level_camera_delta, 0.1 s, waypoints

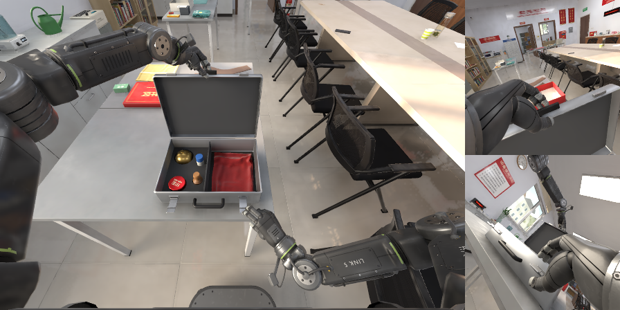R 52 570 217, -50 62 61, -39 -79 48, 37, tips 13 15 104, 20 64 105, 5 64 105, -8 34 55, -18 33 50. L -86 286 596, 52 84 13, -1 15 -99, 20, tips 13 -23 105, 20 -56 106, 5 -55 106, -8 -34 55, -18 -33 50. Base. Head 0 50. Camera 1422, 0 77 64, 100 0 0

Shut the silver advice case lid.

R500500500500500500499t500500500m500500500r500500500l500500500 L499499470508501500499t500499500i500502500r500501499l500500499 B500500500 E503501
